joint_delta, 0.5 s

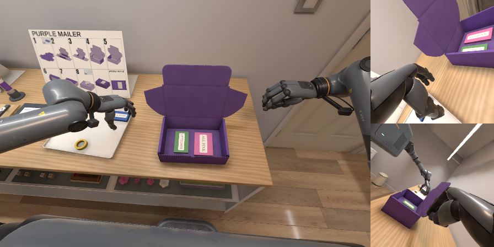R joints 21 50 2 89 123 -94 -69, 518 -256 993, -2 57 -82, -2 82 57, 0, tips 15 48 122, 24 53 125, 6 53 125, -13 52 121. L joints -1 91 -19 134 63 -40 19, 474 272 925, 3 3 -100, -83 56 0, 66, tips 17 -5 124, 27 -88 125, 6 -88 125, -16 -88 121. Torso joints 659. Base. Camera 124 6 1405, 59 5 -81, 8 -100 0

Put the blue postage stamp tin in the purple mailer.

Rt503512495i499488495m500494497r500500500 L560396449401377422637499t500500500i500500500m500500500r500500500 B500500500
